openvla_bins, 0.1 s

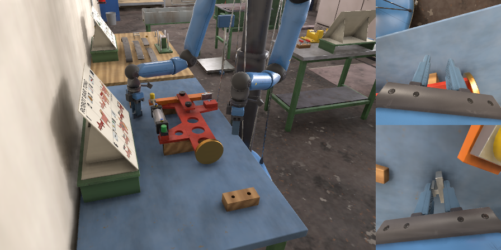R -272 -70 1480, -1 85 53, 70 39 -61, 23. L 205 19 1204, -1 85 53, -16 53 -84, 33. Base. Camera 765, 0 -84 -54

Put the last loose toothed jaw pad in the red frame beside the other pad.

129 120 123 128 126 127 0 128 128 128 128 128 128 91 128 128 128
